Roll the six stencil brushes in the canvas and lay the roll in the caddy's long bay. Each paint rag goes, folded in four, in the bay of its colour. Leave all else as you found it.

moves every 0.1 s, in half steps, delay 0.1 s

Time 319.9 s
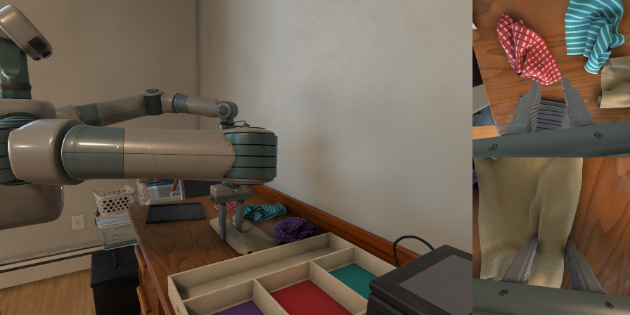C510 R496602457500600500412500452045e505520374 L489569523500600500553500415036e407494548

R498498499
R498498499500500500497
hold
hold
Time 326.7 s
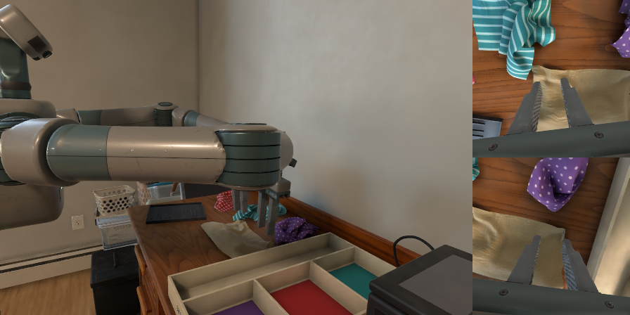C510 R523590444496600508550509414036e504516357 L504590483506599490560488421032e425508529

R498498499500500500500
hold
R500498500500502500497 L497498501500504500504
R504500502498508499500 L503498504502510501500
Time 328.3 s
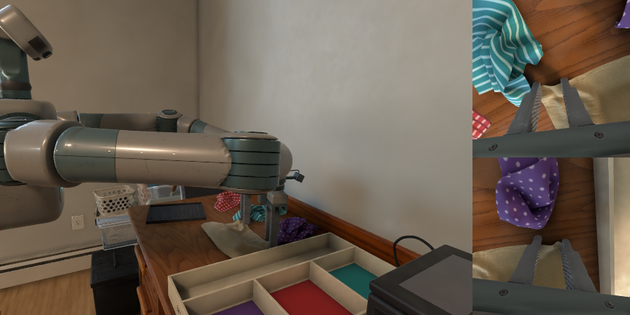C510 R528602445500600500518500402033e505520364 L508602485500600499521500402033e431515518

L497502501
hold
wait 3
R497500501 L498500499
R497502501 L498502499
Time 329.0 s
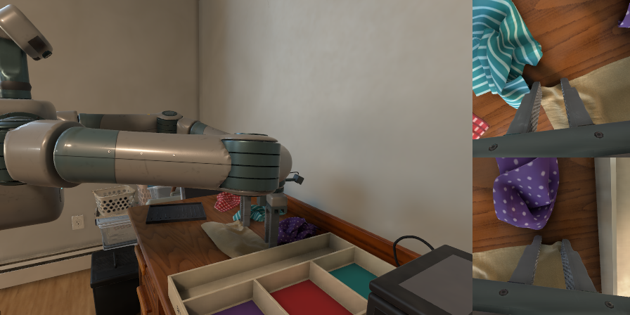C510 R527603445501600500518500402033e505521364 L508603485500600500521500402033e431516518

R497506501 L497506501
R499506502 L497506501
R499506502 L497506501
R498508499 L497508501
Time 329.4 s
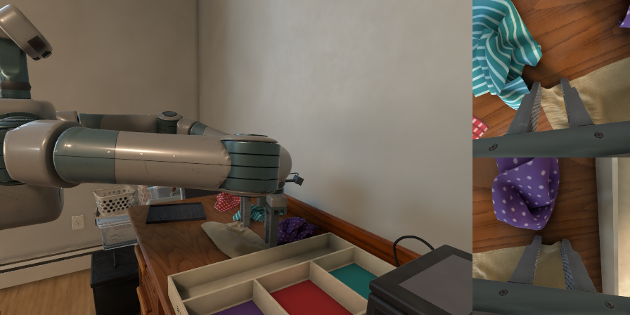C510 R527603445501600500518500402033e505522364 L508604485500600500521500402033e432517518

hold
hold
R500506500
L497506501
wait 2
R497506501500500500490 L497506501500500500490
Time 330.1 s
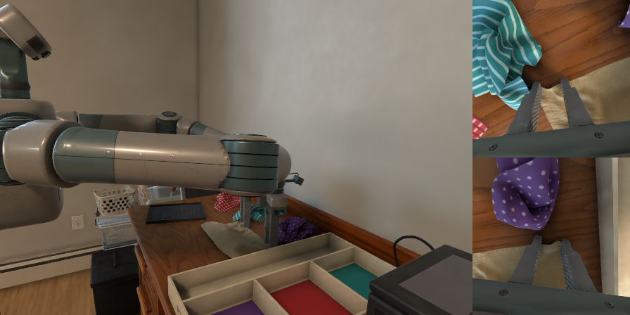C510 R527603445500600500518500402033e505522364 L508604485500600500521500402033e432517518

R497506501500500500490 L497506501500500500490
R499504502500500500490 L497506501500500500490
R497504501500500500490 L497506501500500500490
R497506501501500498490 L497506501500500500490
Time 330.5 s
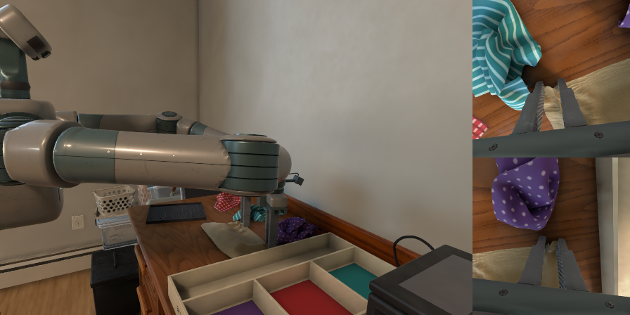C510 R527603445500600500518500402014e505522365 L508604485500600500521500402016e432517518

R498506499503500499493 L497506501500500500492
R498506499502500501493 L497506501500500500493
R498504499500500500495 L496506503500500500494
hold
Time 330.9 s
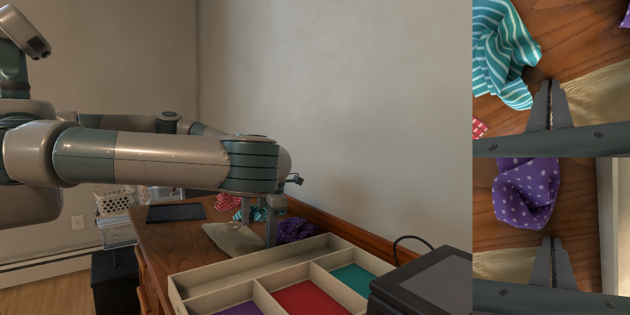C510 R527603445500600500518500402004e505522364 L509604485500600500521500402004e432517518

R498506499 L496506503500500500495
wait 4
L497508501
hold
L497506501
hold
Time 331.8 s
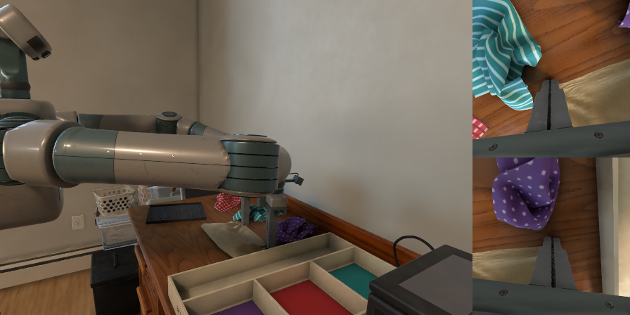C510 R527603445501600500518500402002e505522364 L509604485500600500521500402001e432517518

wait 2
R498496499502504501500 L497494501496494498500
R496484498504508505500 L499482502493490496500
R496466498510514508500 L500460504489484494500
R493446496513520509500 L499442502488478493500
R488436493511520508500 L494430499487470495500
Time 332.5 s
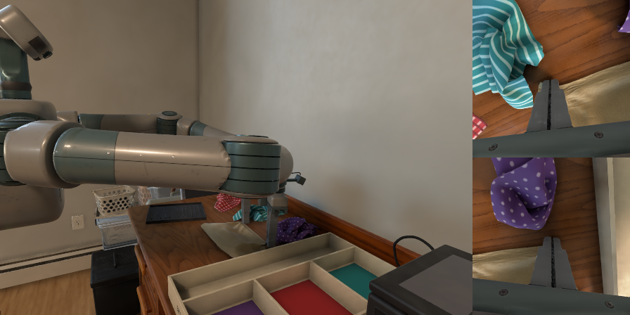C510 R527600445498600504512504401002e504521360 L509600485503600496528495404001e429514522

R482434492508518507500 L486430492488464498500e484462525
R476434489505518507500 L476432489490460501500
R472434489503516506500 L467434484492458502500
R466438483503512504500 L460434481492458502500
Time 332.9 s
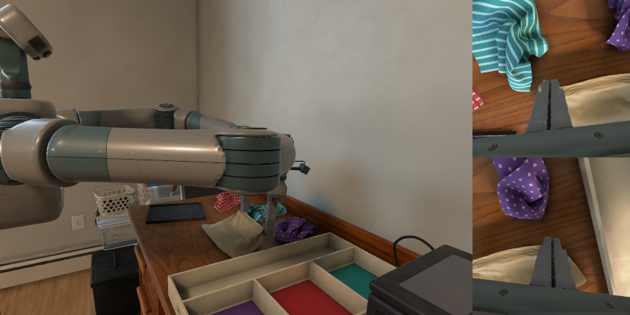C510 R524588443494599510499510401002e503516354 L507587484506599490549488413001e426506528

R462440482501508503500 L457434479495460502500
R457440479 L452434476495462504500
R453442477 L446438473495462504500e479448514
R450448475500502500500 L443444471495464504500e477448513
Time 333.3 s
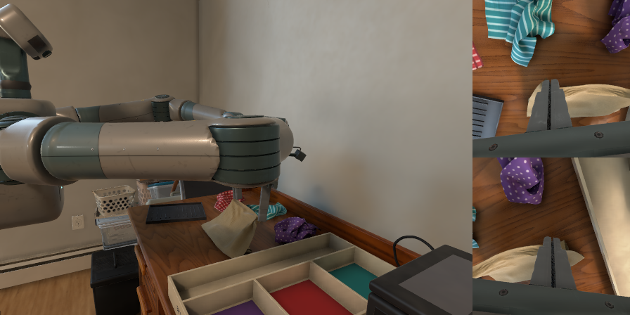C510 R518579440493599511495511401002e502513350 L500577481508599489567486427001e422499532

R446454473499502502500 L440450472497464505500e476450510
R445462472496502503500e492480477 L437460470497468505500e479458509
R444470469494500506500e493482480 L435468469499472506500
R440476467492500507500e494484485 L432476465500478504500
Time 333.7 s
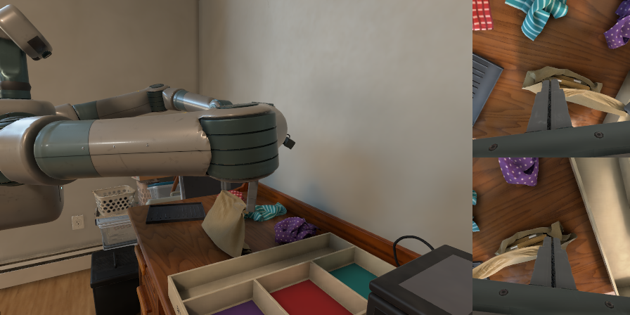C510 R509570435493599511493511401002e500509344 L490567475508599489582487444001e417489534

R436482463491500509500e494490485 L429480463500480504500
R433486463489500508500e495492488 L427484462500482504500
R432490465489498508500e496496486 L427488462502482505500
R431496467e494500481 L428494461502486505500
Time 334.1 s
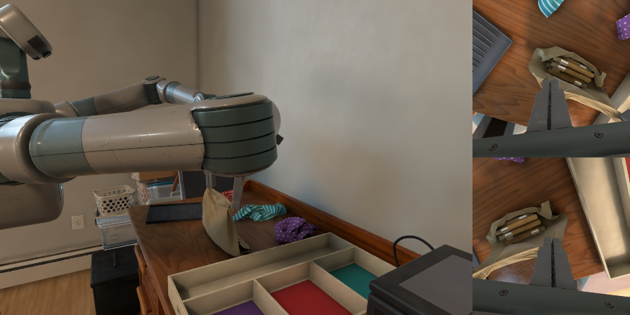C510 R498566429489599506493505400002e499506340 L477564468507599490589489456001e414481535

R433504468497500505500e492504473 L430500462503492504500
R434512466e490508472 L428510461
R436518467e491512467 L427518462503500504500
R436526467e490514472 L431526464503500504500
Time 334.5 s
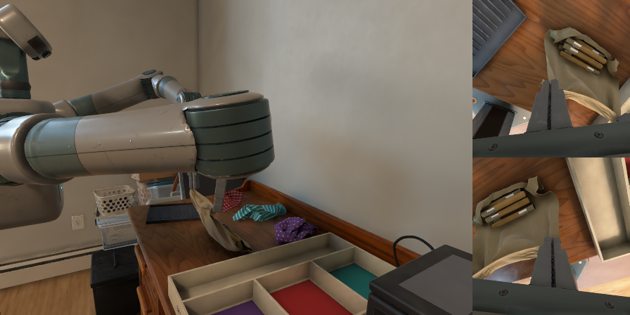C510 R485568422486599503493502400002e497507334 L463564460506600492592492462001e412476533

R438532468499500502500e491516470 L433532463
R442536468496500503500 L438536464501500503500
R446538470494500503500 L441538466
R448544474489498503500 L445544467
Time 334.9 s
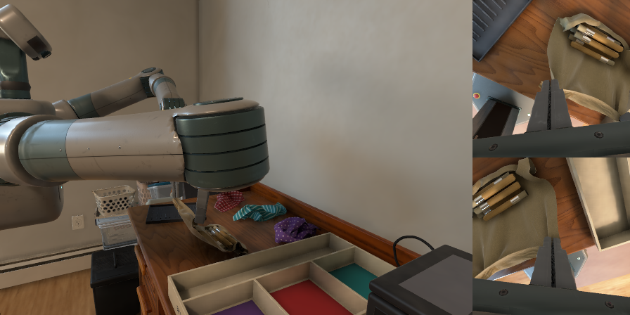C510 R476573417486599503493502400002e496509331 L453569454504600493592494462001e414475530

R450550475489498503500 L447552471500500500500
R453554477488498500500 L451560473
R460556478490500501500 L455564478
R464556483493500501500e506522510 L459566480
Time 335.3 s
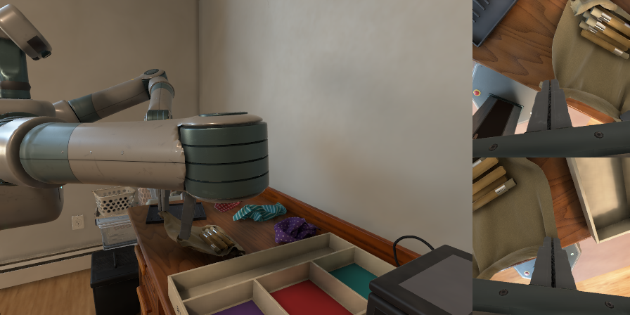C510 R466583411485599495494494400002e497514333 L442580448504600494592494462001e419479525

R467558484 L464566483
R473554487 L470562484e527534480
R476550489 L477554487
R484540491 L483544493
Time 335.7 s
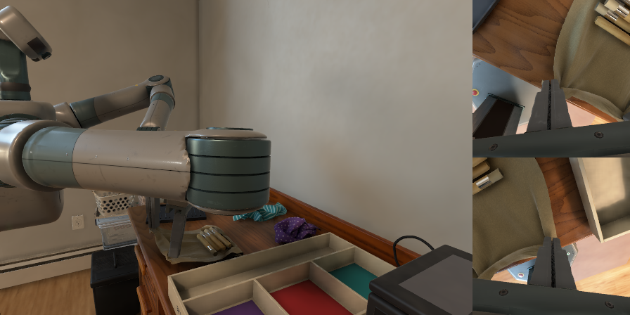C510 R461594408484598493494492400002e497518333 L436592445504600494592494462001e423485522

R489530494 L488534498
R494514499 L493518501
hold
hold
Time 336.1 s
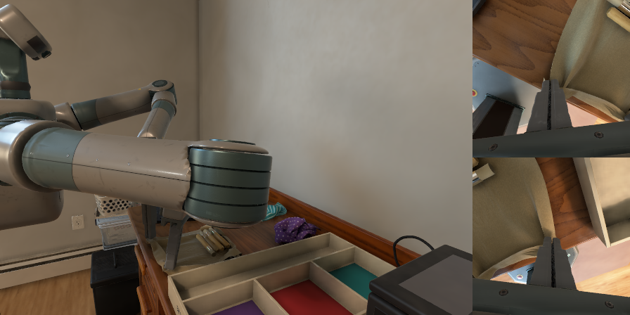C510 R459599407484598493494492400002e497521333 L435598444504600494592494462001e425488521

hold
hold
R498498499500500500528 L498500499500500500529
hold
hold
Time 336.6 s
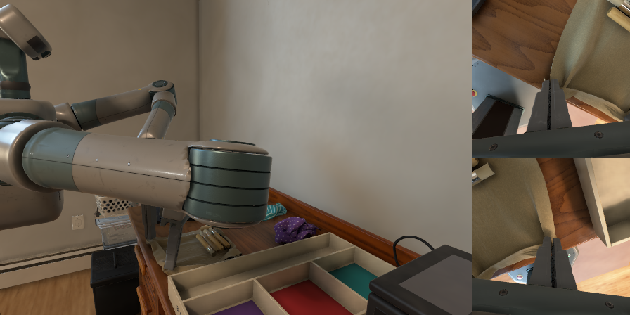C510 R459599407484598493494492400030e497521333 L435598444504600494592494462022e425488521

L497498501
hold
hold
R497500501
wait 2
R497498501
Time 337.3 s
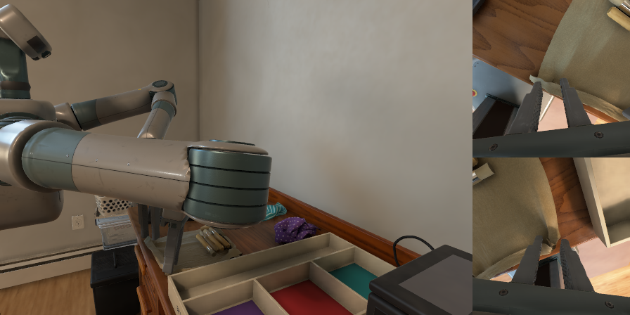C510 R459599407484598493494492400030e497521333 L435598444504600494592494462030e425488521

hold
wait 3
L499500502
hold
hold
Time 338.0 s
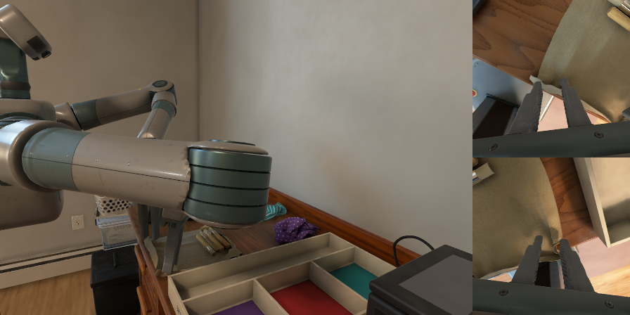C510 R459599407484598493494492400030e497521333 L435598444504600494592494462030e425488521

hold
hold
R498484499499498502500 L494484499500502500500
R496468498499496502500 L491470500500504500500
R501454498501492503500 L494456503501510498500
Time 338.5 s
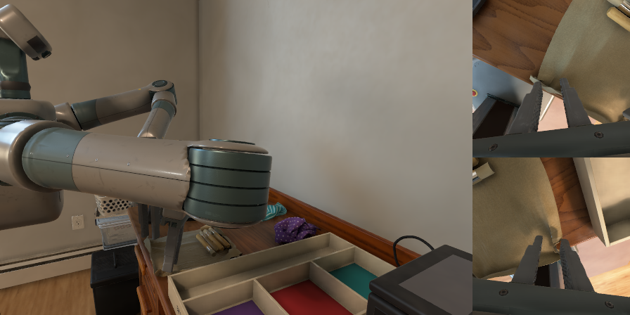C510 R459597407483598492496492400030e497520333 L434596444503600494592494461030e424486521

R506446501502486501500 L500450512501516498500
R526444510503480499500 L519450528503524499500
R549444522505474496500 L539452546503528499500
R574454536508472493500 L559458562502530501500
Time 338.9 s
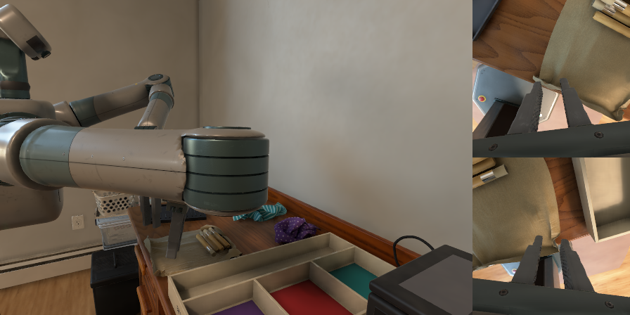C510 R464587409484599493507494400030e497515332 L438587448504600495586494449030e420481526

R587462545509470491500e507478517 L572464572502532501500e468500551
R589474542508472490500e507484517 L575474571503532499500
R585482540508472490500e507486524 L572484565503530499500
R582494538506474489500 L567494562504528500500
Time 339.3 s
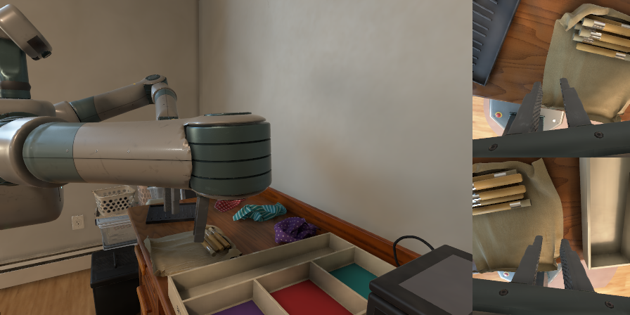C510 R480582416490599496525498403030e498512335 L451582461502600495574495433030e414482534

R582500538506476489500 L565500561504528500500
R583506541505476491500 L568504563504528500500
R583508541505478491500 L567506562504528500500
R577508538505478491500 L562508557504524500500
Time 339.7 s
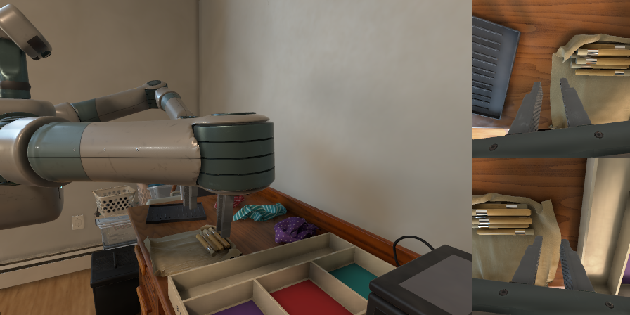C510 R495583424495600498540500408030e500513340 L464583472500600497561498421030e414488538

R569506533505482491500 L554510552505522498500
R550506525504486493500 L541508541505516498500e508516498
R535504519501490494500 L529504530503512499500e507510495
R518502510 L516502516
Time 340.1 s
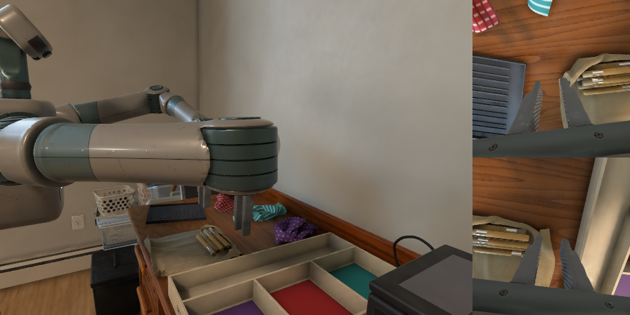C510 R506584428499600499548500412030e501514343 L472584480500600499552499415030e415491538

R506500506502496496500
L499500502
R497498501501500498500
hold
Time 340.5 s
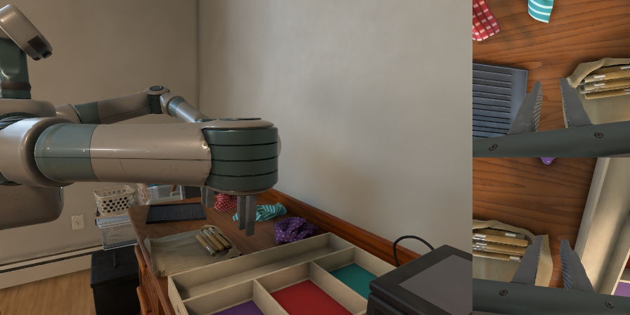C510 R507584429500600500550500413030e501514344 L474584481499600499550500414030e416492538

hold
R495500502500504500500 L497500496500494500500
R492504502500510500500 L498502492500488500500
R489510503500516500500 L499504486501478498500
R486516504500522500500e502500505 L500508484501470498500
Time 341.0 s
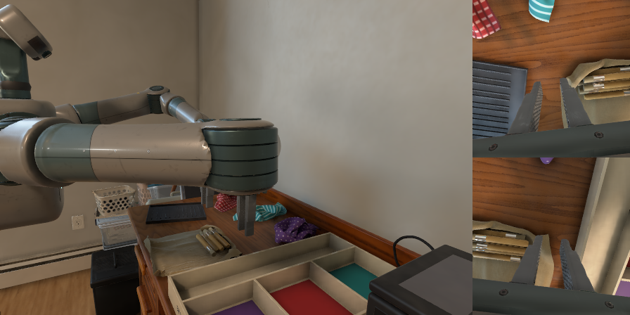C510 R507585429500600500546500411030e501514345 L474585480499600499555500416030e416491537

R485520503500526500500e502502505 L500512479500462500500
R485522503500530500500 L500516479500458500500
R485526503500532500500 L500520479500456500500
R487530502500532500500 L498524483500456500500
